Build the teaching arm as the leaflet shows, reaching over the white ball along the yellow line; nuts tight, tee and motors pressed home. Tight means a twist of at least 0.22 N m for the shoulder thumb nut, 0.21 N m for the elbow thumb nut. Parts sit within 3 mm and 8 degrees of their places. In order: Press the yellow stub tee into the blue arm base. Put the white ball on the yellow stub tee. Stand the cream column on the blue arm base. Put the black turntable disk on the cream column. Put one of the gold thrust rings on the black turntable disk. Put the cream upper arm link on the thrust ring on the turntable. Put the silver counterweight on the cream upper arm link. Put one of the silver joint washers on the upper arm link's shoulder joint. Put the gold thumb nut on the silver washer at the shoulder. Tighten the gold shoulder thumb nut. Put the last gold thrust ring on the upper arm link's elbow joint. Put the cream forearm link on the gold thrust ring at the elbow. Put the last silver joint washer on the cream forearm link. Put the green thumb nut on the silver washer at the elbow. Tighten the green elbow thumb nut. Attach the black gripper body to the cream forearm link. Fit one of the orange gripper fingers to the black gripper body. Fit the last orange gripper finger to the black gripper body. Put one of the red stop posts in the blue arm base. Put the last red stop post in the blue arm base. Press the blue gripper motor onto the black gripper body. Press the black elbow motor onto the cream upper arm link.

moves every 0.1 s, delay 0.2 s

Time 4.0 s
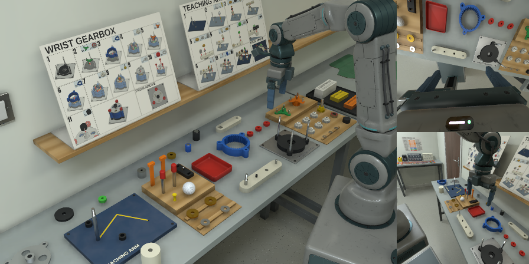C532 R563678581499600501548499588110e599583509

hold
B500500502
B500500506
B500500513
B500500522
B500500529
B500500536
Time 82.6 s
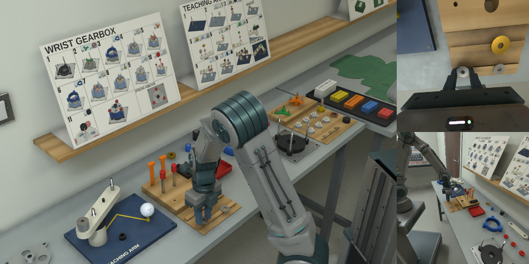C532 R498738504500600502572499569029e518615446

R439474484500505500500
R438474485499506500500
R437474486499506500500
R438474487500506501500
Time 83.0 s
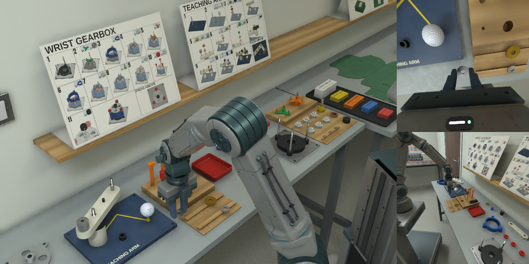C532 R478729499500600502577499564029e514616440

R440474487500505501500e476514488
R440474487500505501500
R439475487500506500500
R441476486500506500500
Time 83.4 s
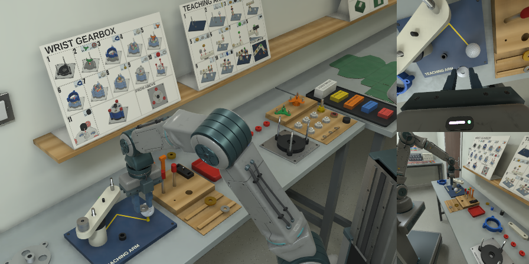C532 R453718494500600502582499558029e506620435

R446479486500505501500
R457490489500504501500
R471501493
R485505497
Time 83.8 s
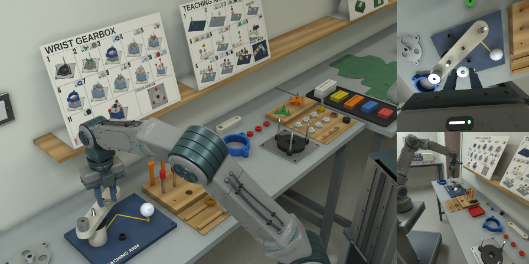C532 R430708489500600502586499551029e494628433

R495502499500501500500
hold
hold
hold
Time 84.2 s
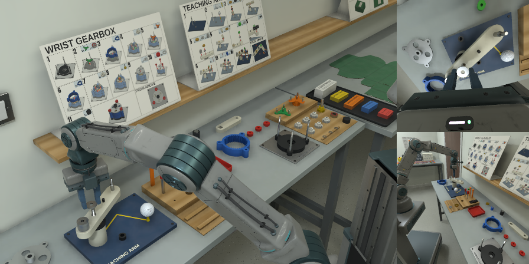C532 R422708487500600502587499549029e489633434

hold
hold
R501500501
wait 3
R501505501
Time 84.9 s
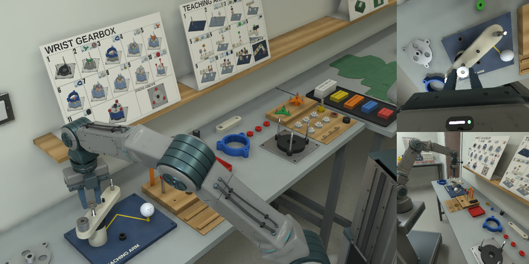C532 R422708487500600502587499549029e490633434

R501510501
R501513501
R501511501
R501507501
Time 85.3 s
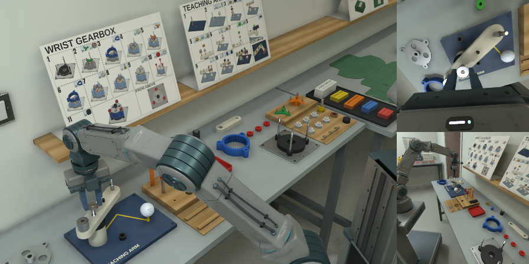C532 R422711487500600502587499549029e489633434

hold
hold
R501500500500500500500
hold
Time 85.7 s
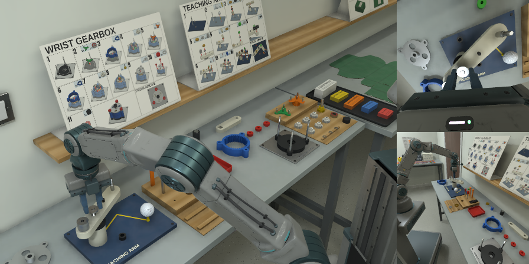C532 R422714488500600502587499549029e489633434

hold
R502506500
R502512501
R502513501
R502508501
R502503500
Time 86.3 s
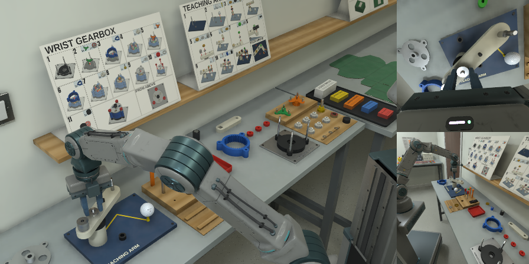C532 R422716488499600502587500549029e489634434

hold
hold
R500500500500500500500
hold
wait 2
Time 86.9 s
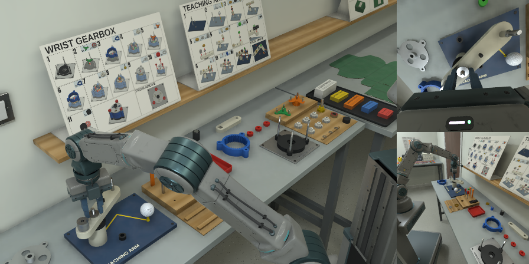C532 R422718488499600502587500549029e488634434

R501500500500500500536
hold
hold
R499499500
hold
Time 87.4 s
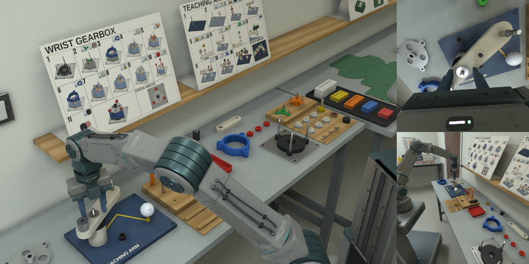C532 R422718488499600502587500549062e488634434

R501492500500501499500
R502482500500502499500
R502467502500507500500
R502458505500512500500
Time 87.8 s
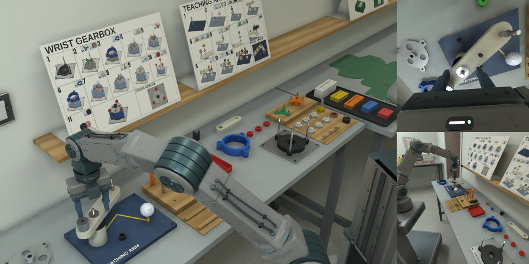C532 R422717488500600502588499548065e488634434

R507469514500519500500
R513491524500525500500
R518509530500529500500
R519516531500529500500
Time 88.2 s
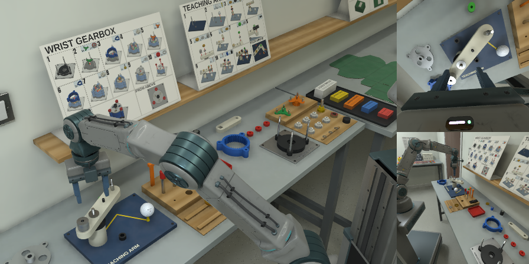C532 R424703491500600502596499530065e491631436

R519518531500529500500
R518518533500529500500
R509522531500525500500
R498526528500520500500
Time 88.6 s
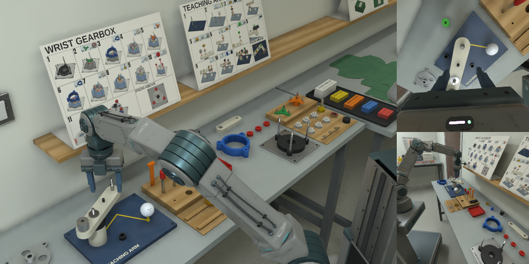C532 R431708502501600501600499494065e490633439

R492528517500512500500
R495525507e488515503
R499515500
hold
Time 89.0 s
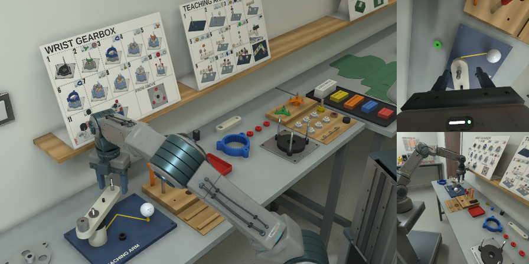C532 R431719513501600501594499465065e483641445

R500501500
hold
hold
R500500500500500500474
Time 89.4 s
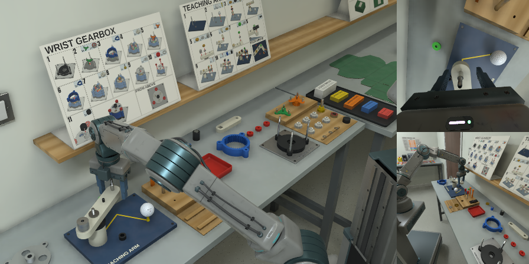C532 R431722513501600501594499465065e482642444

R499500500
hold
hold
hold
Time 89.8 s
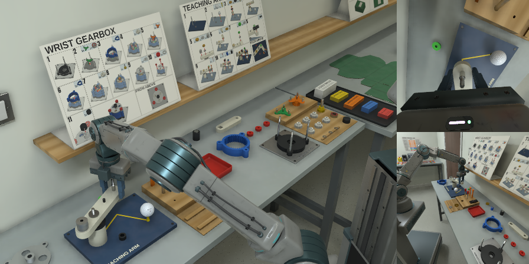C532 R431722513501600501594499465043e482642445

R500500499500500500494
hold
hold
R499500500500499500500
R498500500500498500500
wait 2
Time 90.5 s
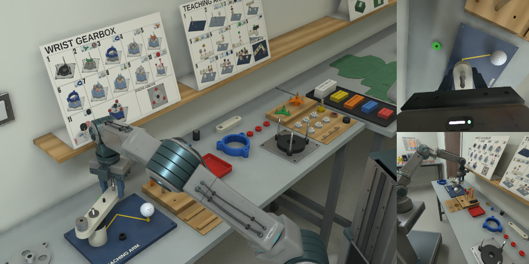C532 R431722513501600501594499466043e482642445

hold
R499500499500500500514
hold
hold
R501499501
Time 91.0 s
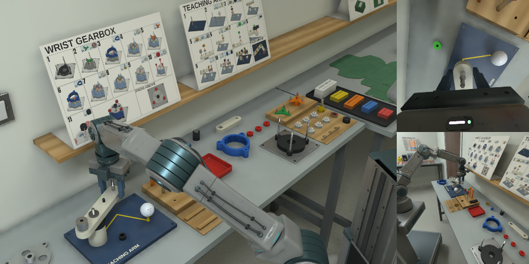C532 R431722513501600501594499467057e482642445

R501493500
R502481498500499500500
R505466493501498500500
R511452487502496501500
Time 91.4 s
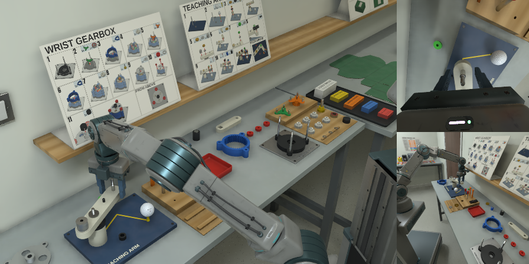C532 R431720513501600501594499467057e482642445

R520449491505491502500
R529455504508483503500
R534474526510478503500
R534497546511476504500
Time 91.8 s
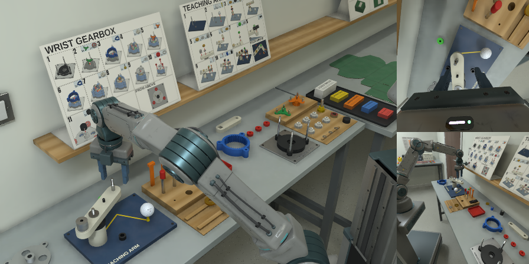C532 R436702510499600506597503476057e490632440

R533514557511476504500
R533518560511476504500
R533516559511476504500
R533515559512476504500
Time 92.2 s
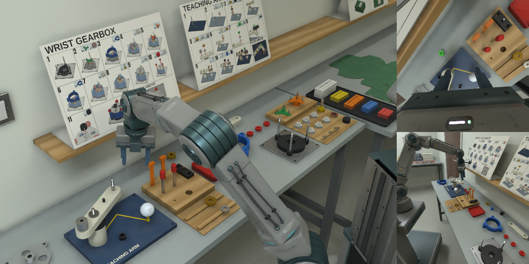C532 R450702528489598519599509510057e501624443

R534516559512476504500
R535515558512476505500e520502540
R537514557512476505500
R539514555512476505500
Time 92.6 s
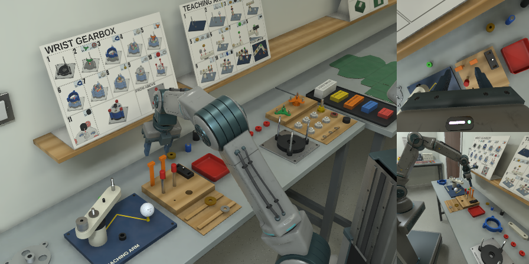C532 R464708551476593528589510544057e508623457

R540517553511476505500
R538524552511476505500
R526535544510478504500
R509547531508483503500
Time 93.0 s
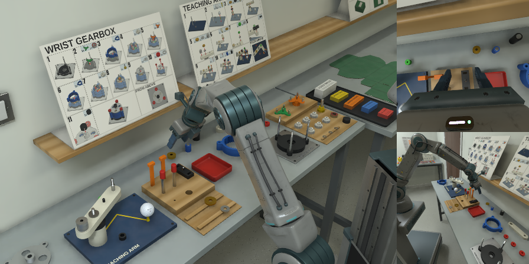C532 R482716576458585531566505575057e522627480

R492547521505489502500
R483537518503495502500
R478523519
R477513521
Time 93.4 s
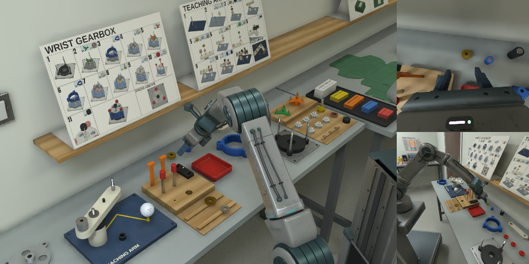C532 R482733586450581530551500586057e525639495

R476506522500500500500
R478502521
R484500516
R492500508
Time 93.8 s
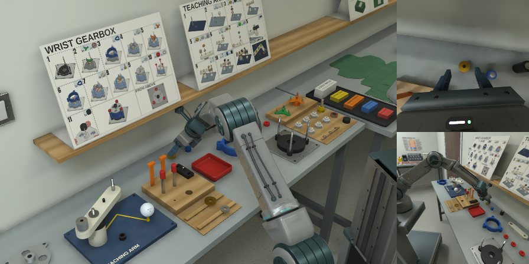C532 R474736594450581530551500586057e521646500

hold
hold
hold
hold
R499509500
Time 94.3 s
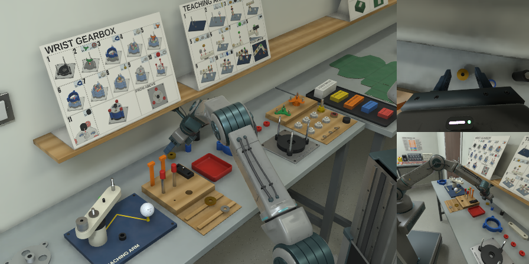C532 R471736597450581530551500586057e519651502

R498517499
R499522499
R500519499
R500512499e496506502
hold
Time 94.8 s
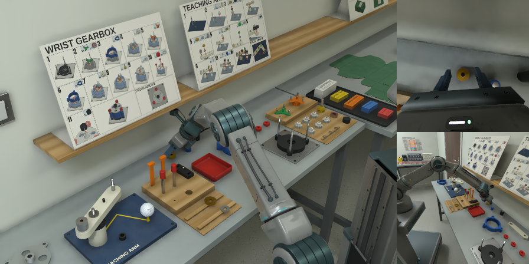C532 R470742597450581530551500586057e519653504

hold
hold
hold
R500500500
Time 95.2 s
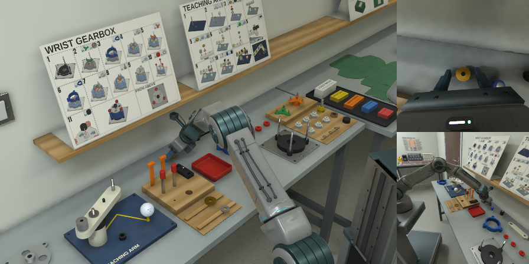C532 R470745597450581530551500586057e518655504

hold
R500500500500500500460
R500500500500500500460
R500500500500500500460
R500500500500500500490
